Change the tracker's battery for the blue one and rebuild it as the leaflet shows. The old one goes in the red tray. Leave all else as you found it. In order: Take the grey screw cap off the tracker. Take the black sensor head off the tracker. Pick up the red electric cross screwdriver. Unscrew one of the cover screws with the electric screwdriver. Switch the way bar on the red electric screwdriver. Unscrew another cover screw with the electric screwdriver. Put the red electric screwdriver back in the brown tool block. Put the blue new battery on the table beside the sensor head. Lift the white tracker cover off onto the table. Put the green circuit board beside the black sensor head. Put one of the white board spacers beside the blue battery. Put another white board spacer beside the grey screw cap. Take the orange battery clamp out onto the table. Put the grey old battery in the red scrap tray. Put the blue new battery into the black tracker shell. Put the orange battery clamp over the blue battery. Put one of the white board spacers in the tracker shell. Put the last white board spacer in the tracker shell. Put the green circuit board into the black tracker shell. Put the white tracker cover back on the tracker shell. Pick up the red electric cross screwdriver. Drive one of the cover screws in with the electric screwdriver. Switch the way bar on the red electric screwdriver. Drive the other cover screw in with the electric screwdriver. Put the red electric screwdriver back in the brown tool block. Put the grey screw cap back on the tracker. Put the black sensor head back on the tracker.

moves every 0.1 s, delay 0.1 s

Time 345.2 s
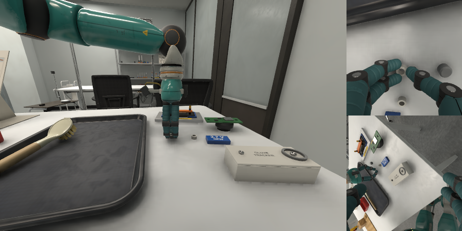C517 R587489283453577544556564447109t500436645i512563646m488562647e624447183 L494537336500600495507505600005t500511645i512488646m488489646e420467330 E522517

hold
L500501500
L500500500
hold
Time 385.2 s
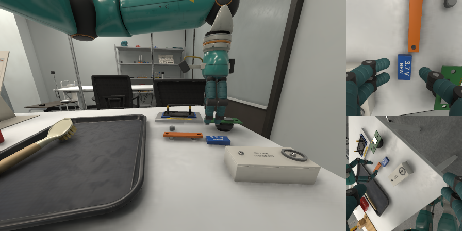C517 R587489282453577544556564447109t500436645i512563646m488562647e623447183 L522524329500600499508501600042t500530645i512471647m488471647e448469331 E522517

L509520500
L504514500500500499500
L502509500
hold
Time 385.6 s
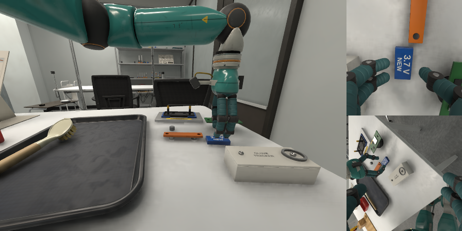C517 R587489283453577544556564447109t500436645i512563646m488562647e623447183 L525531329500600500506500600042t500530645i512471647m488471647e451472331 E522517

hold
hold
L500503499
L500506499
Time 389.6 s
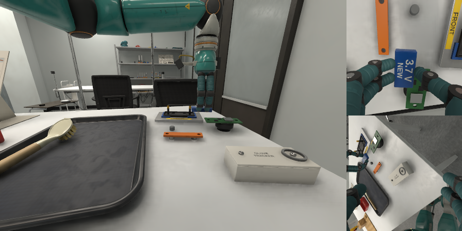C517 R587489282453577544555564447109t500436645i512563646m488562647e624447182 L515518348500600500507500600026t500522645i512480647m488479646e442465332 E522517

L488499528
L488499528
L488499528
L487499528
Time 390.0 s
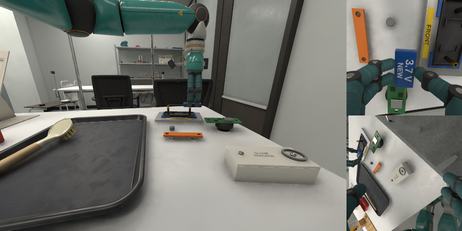C517 R587489282453577544556564447109t500436645i512563646m488562647e624447182 L510518360500600500507500600026t500522645i512480647m488479646e441465332 E522517

L487500528
L488500528
L489503526
L490507524
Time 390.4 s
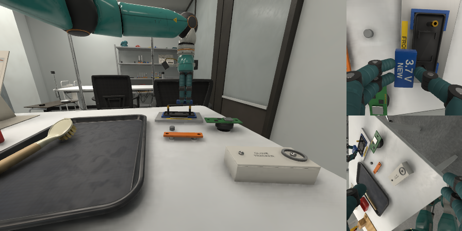C517 R587489282453577544556564447109t500436645i512563646m488562647e624447182 L505518373500600500507500600026t500522645i512480647m488479646e442464332 E522517

L492512519
L495516514
L497517510
L499516505
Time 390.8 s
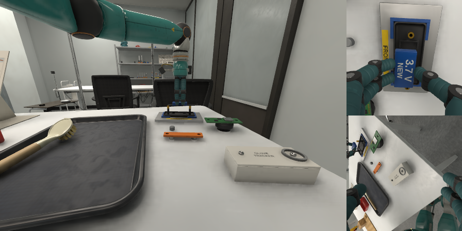C517 R587489282453577544556564447109t500436645i512563646m488562647e624447183 L502523380500600500507500600026t500522645i512480647m488479646e445467332 E522517

L499511502
L500507501
hold
hold
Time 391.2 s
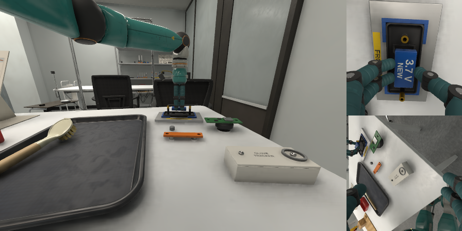C517 R587489282453577544556564447109t500436645i512563646m488562647e624447183 L502528381500600500507500600026t500522645i512480647m488479646e446469332 E522517

hold
L499501499500499500500
L499502499
L499503499500499500500
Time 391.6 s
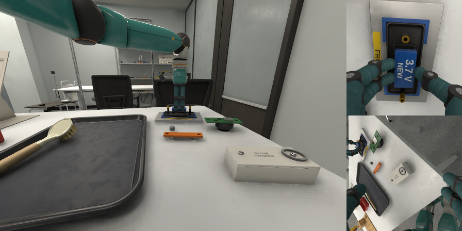C517 R587489282453577544556564447109t500436645i512563646m488562647e624447183 L501528381500600500506500600026t500522645i512480647m488479646e445469332 E522517

L500503499500499500500
L500504499500499500500
L500504499
L500504499
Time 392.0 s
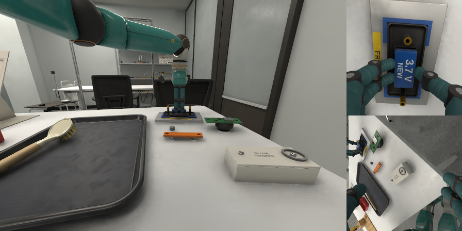C517 R587489282453577544556564447109t500436645i512563646m488562647e624447183 L501530381500600500505500600026t500522645i512480647m488479646e445470332 E522517

L500503500
L500502500
hold
hold
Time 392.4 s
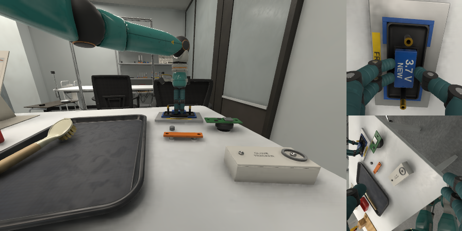C517 R587489282453577544556564447109t500436645i512563646m488562647e624447183 L501531380500600500505500600026t500522645i512480647m488479646e445470332 E522517

hold
hold
L500501501
hold
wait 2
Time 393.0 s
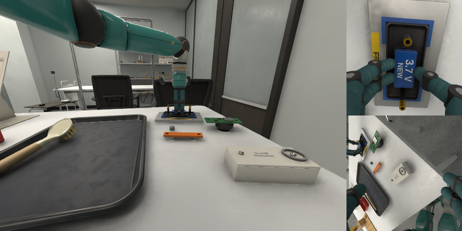C517 R587489282453577544556564447109t500436645i512563646m488562647e624447183 L501531381500600500505500600026t500522645i512480647m488479646e445471332 E522517

L500501500
hold
L501501500
L501501499
L500501500
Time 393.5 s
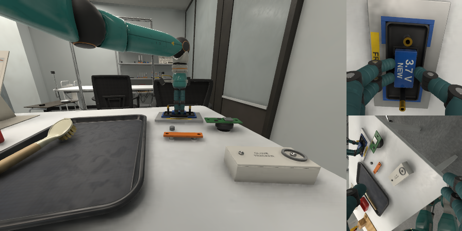C517 R587489282453577544556564447109t500436645i512563646m488562647e624447183 L502532381500600500505500600026t500522645i512480647m488479646e445471331 E522517

L500501500
L500501500
L500501500
L500501500
hold
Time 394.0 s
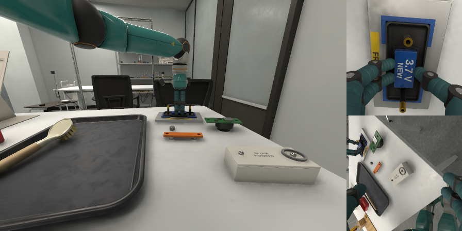C517 R587489282453577544556564447109t500436645i512563646m488562647e624447183 L502532381500600500505500600025t500522645i512480647m488479646e445471332 E522517

hold
Lt500496499i500503500m500503500
Lt500499500i500500501m500501500
Lt500502500i500498500m500499500
Lm500498500
hold
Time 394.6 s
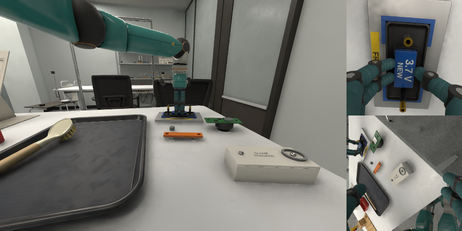C517 R587489282453577544556564447109t500436645i512563646m488562647e624447183 L502532381500600500505500600027t500523645i512479647m488478647e445471332 E522517

Lm500499500
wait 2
L500499500t500502500
L500496500i500499500
L499493500i500499500
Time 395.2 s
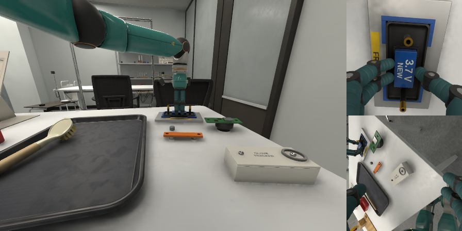C517 R587489283453577544556564447109t500436645i512563646m488562647e624447183 L502531381500600500505500600029t500524645i512478647m488478647e445471332 E522517

L499492500i500499500
L500493500t500499500
L500493500
L500493500
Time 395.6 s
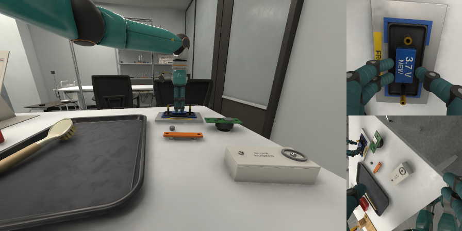C517 R587489283453577544556564447109t500436645i512563646m488562647e624447183 L501528381500600500505500600030t500524645i512477647m488478647e445469332 E522517

L501494500
L501497500
hold
hold
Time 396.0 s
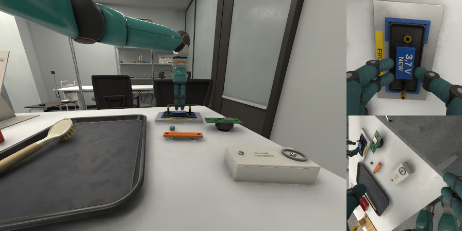C517 R587489283453577544556564447109t500436645i512563646m488562647e624447183 L502527381500600500505500600029t500524645i512477647m488478647e445468332 E522517

L500498497
L499495493
L499492488500501500500
L500492482t500501500m500499500
L501494476
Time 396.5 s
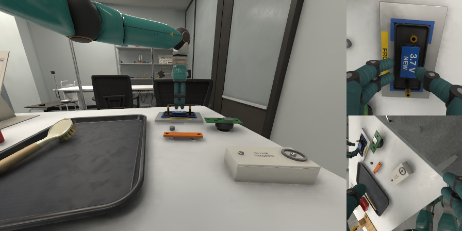C517 R587489282453577544555564447109t500436645i512563646m488562647e623447182 L501524377500600500505500600029t500524645i512477647m488478647e440467332 E522517

L501496472
L500499470
L499501469
L500502468e487497499
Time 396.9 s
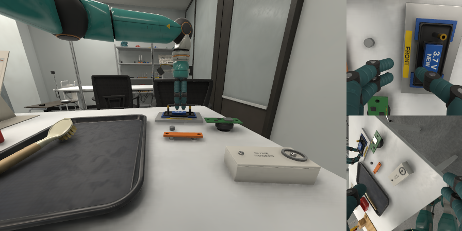C517 R587489282453577544555564447109t500436645i512563646m488562647e624447183 L501523364500600501505499600031t500525645i512477647m488477647e433467332 E522517

L501501468
L501501469
L500502469
L500503470
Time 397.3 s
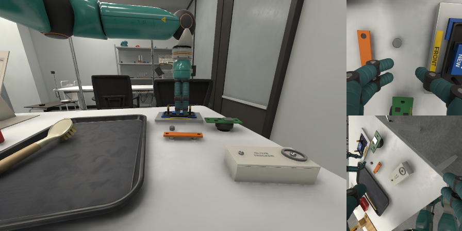C517 R587489282453577544555564447109t500436645i512563646m488562647e624447183 L502523351500600501505499600031t500525645i512477647m488477647e429466331 E522517

L500505471
L500509475
L500513480
L500515486
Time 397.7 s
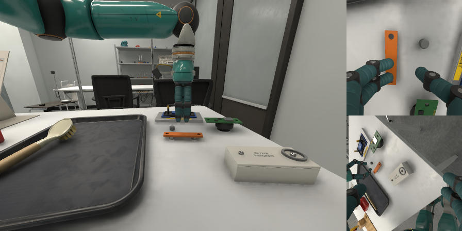C517 R587489282453577544555564447109t500436645i512563646m488562647e624447183 L501526339500600501505499600031t500525645i512477647m488477647e427468331 E522517

L500514491
L500510496
L500506498500501500500
L500503499
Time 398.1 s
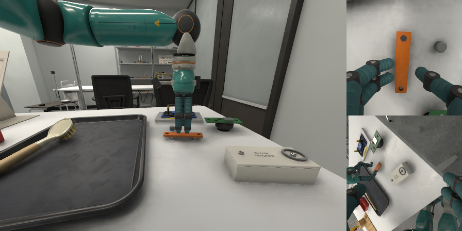C517 R587489282453577544556564447109t500436645i512563646m488562647e624447183 L501532335500600500505500600031t500525645i512477647m488477647e427470331 E522517

hold
hold
L501503499
L501505498
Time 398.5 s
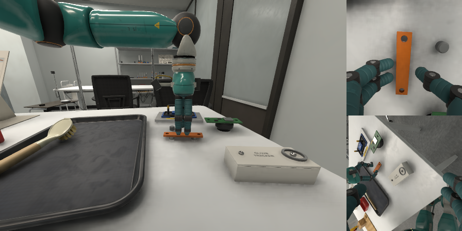C517 R587489282453577544556564447109t500436645i512563646m488562647e624447183 L502532335500600500506500600031t500525645i512477647m488477647e427471331 E522517

L501506498
L501505499
L501505500
L501505500
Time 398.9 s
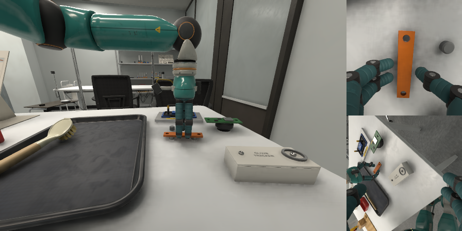C517 R587489282453577544556564447109t500436645i512563646m488562647e624447183 L502535335500600500506500600031t500525645i512477647m488477647e427472331 E522517

L500504499
L500503499
hold
hold
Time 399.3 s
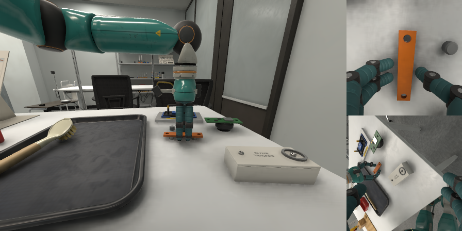C517 R587489282453577544556564447109t500436645i512563646m488562647e624447183 L502536334500600500506500600031t500525645i512477647m488477647e427473331 E522517

hold
L500500501
Lt500497500i500504500m500504500
Lt500496500i500505500m500505500
Lt500496500i500505500m500505500
Lt500496500i500505500m500505500
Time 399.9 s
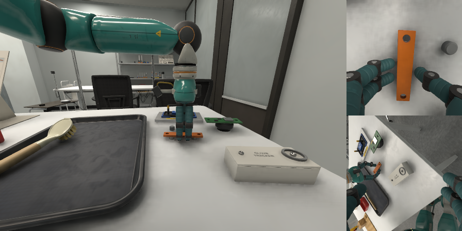C517 R587489282453577544556564447109t500436645i512563646m488562647e624447183 L502536335500600500506500600024t500522645i512480647m488480647e427473331 E522517

Lt500496500i500505500m500505500
Lt500496500i500505500m500505500
Lt500499499i500502499m500501499
Lt500496498i500503498m500503498
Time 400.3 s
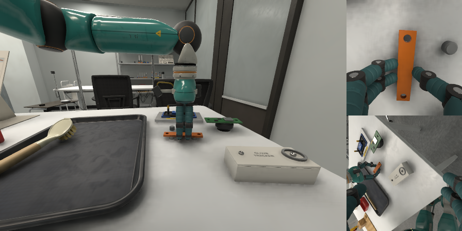C517 R587489282453577544556564447109t500436645i512563646m488562647e624447183 L502536335500600500506500600019t500520646i512484647m488484647e428473331 E522517

Lt500492497i500505498m500505498
Li500505498
Lt500493498
L500499500i500506498
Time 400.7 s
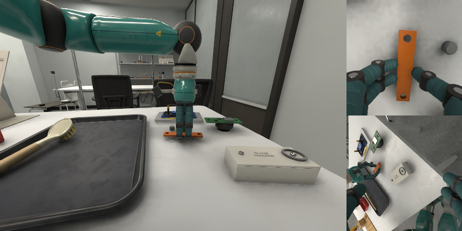C517 R587489282453577544556564447109t500436645i512563646m488562647e624447183 L502536335500600500506500600018t500519645i512484647m488484646e428473331 E522517

L499496501
L499492501
L500485502
L502480504
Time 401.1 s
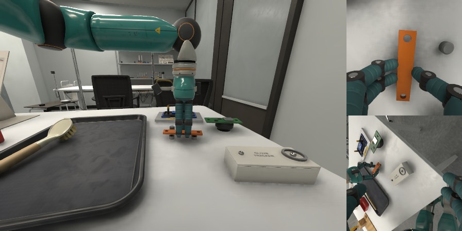C517 R587489282453577544556564447109t500436645i512563646m488562647e624447183 L502533335500600500506500600018t500519645i512484646m488484646e427471331 E522517

L501479509
L500480514
L499484521
L499488526
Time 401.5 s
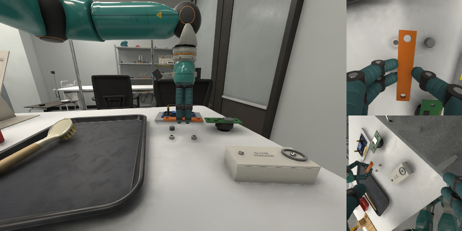C517 R587489282453577544556564447109t500436645i512563646m488562647e624447183 L502524341500600500506500600018t500519645i512484646m488484646e428467331 E522517

L500490528
L500491528
L499493529
L499496531
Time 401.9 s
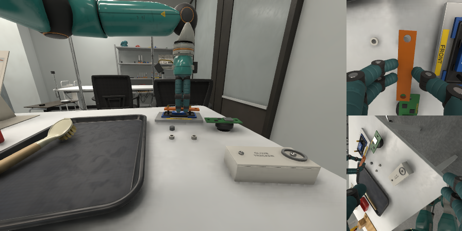C517 R587489282453577544556564447109t500436645i512563646m488562647e624447183 L502520353500600500506500600018t500519645i512484646m488484646e430466331 E522517

L499498531
L499500530
L499500531
L499500531
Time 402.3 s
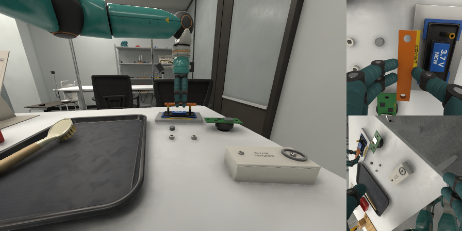C517 R587489282453577544556564447109t500436645i512563646m488562647e624447183 L502520367500600500506500600018t500519645i512484646m488484646e436466332 E522517

L500501529
L501503526
L500505520
L499506515
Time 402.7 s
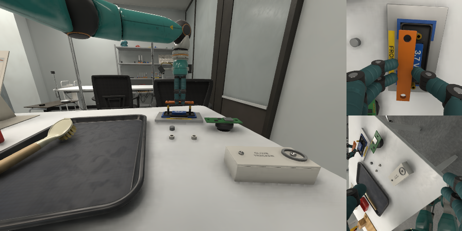C517 R587489283453577544556564447109t500436645i512563646m488562647e624447183 L502521378500600500506500600018t500519645i512484646m488484646e443466332 E522517

L500506510
L500504506
hold
hold
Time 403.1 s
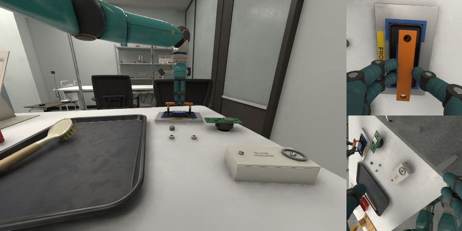C517 R587489282453577544556564447109t500436645i512563646m488562647e624447183 L502523381500600500506500600018t500519645i512484646m488484646e445467332 E522517

hold
L500501499
L500502499
L500502499500499500500
L500501499
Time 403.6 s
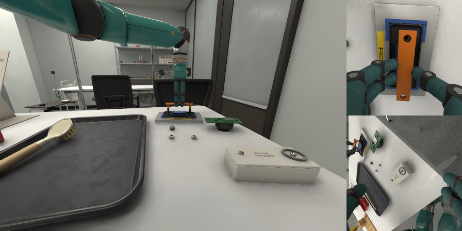C517 R587489283453577544556564447109t500436645i512563646m488562647e624447183 L501524381500600500506500600018t500519645i512484646m488484646e445467332 E522517

L500501499
hold
L500501500
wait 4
L501501500
hold
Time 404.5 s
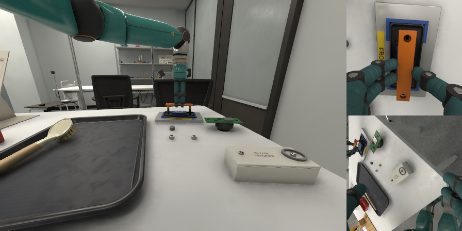C517 R587489282453577544556564447109t500436645i512563646m488562647e624447183 L502524380500600500505500600018t500519645i512484646m488484646e445467332 E522517

L501502500
hold
L500501500
L500502500
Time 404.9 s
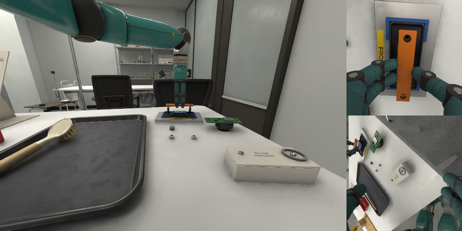C517 R587489282453577544556564447109t500436645i512563646m488562647e624447183 L502525380500600500505500600018t500519645i512484646m488484646e445468332 E522517

hold
L500500500
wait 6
L499500500
L499501500
L499501500
hold
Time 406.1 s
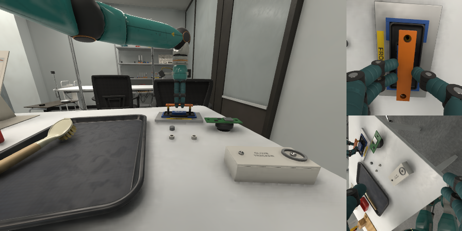C517 R587489283453577544556564447109t500436645i512563646m488562647e624447183 L502525380500600500505500600018t500519645i512484646m488484646e445468332 E522517

hold
L500501500
hold
L499501500
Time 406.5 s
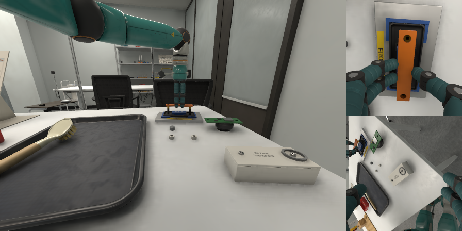C517 R587489282453577544556564447109t500436645i512563646m488562647e624447183 L501525380500600500505500600018t500519645i512484646m488484646e445468332 E522517

L499501500
L500502500
hold
L500502500
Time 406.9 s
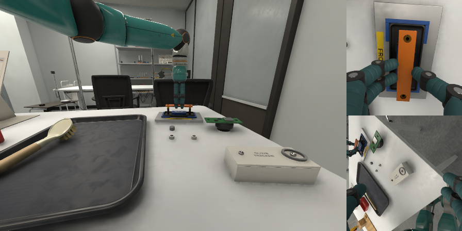C517 R587489282453577544556564447109t500436645i512563646m488562647e624447183 L501526380500600500505500600018t500519645i512484646m488484646e444468332 E522517

hold
hold
hold
L500501500
L500502500
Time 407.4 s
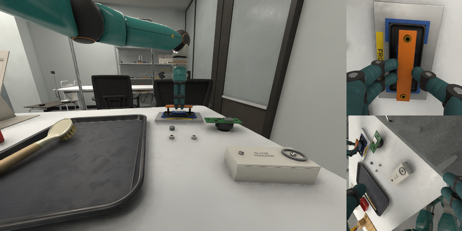C517 R587489282453577544556564447109t500436645i512563646m488562647e624447183 L501526380500600500505500600018t500519645i512484646m488484646e444468332 E522517

L500503500
L500504500
L500504500
L500504500
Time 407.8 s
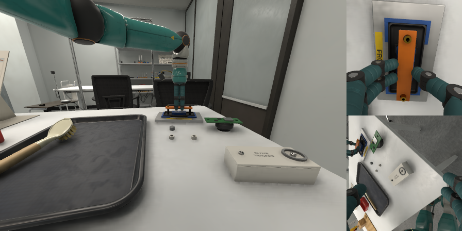C517 R587489282453577544556564447109t500436645i512563646m488562647e624447183 L501528380500600500505500600018t500519645i512484646m488484646e445469332 E522517

L500504500
L500504499
L499503500
L499503500
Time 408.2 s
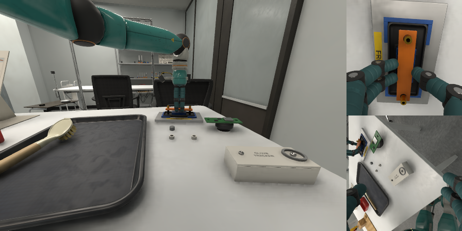C517 R587489283453577544556564447109t500436645i512563646m488562647e624447183 L501529380500600500505500600018t500519645i512484646m488484646e444470332 E522517

hold
L500502500
L500502500i500505499m500506498
L500502500
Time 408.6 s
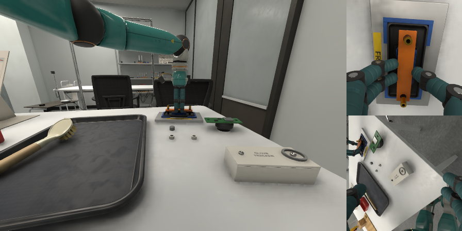C517 R587489282453577544556564447109t500436645i512563646m488562647e624447183 L501530380500600500505500600018t500519645i512484646m488484646e444470332 E522517

L500502500
L500502500
L500503500
L500500500
hold
